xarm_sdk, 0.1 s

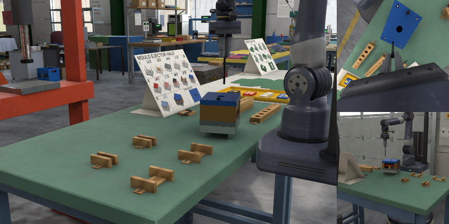R 380 -97 1137, 0 0 -100, 52 86 0, 12. Base. Camera -176 1190 1252, 52 -82 -23, -85 -53 -1
arm.set_servo_cartesian([380.2, -97.4, 1137.4, -179.8, 0.0, 148.9])
arm.set_gripper_position(94)
base.move(0.0, 0.0, 0.0)

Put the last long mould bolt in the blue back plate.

arm.set_servo_cartesian([380.6, -97.9, 1119.3, -179.8, -0.1, 148.8])
arm.set_gripper_position(0)
